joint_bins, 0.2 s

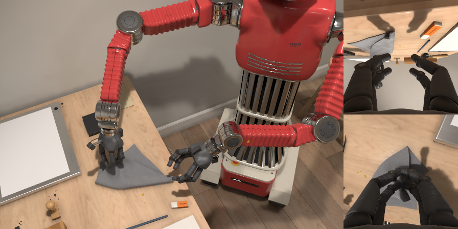R joints 105 56 -117 73 -84 54 -48, 655 -475 696, 26 1 -97, -42 -90 -12, 0, tips 18 -4 147, 18 5 148, -18 11 148, -18 -5 147. L joints 61 -1 -64 77 31 -47 -76, 629 -227 722, 50 -65 -57, 80 60 1, 43, tips 18 29 147, 18 -29 147, -18 -29 147, -18 29 147. Torso joints 270. Camera 1215 30 1793, -59 -26 -76, -35 93 -4

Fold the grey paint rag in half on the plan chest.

127 127 132 123 134 127 142 0 128 128 128 128 128 128 128 128 128 128 128 128 128 128 128 128 128 128 128 87 128 128 128 128 128 128 128 128 128 128 128 128 128
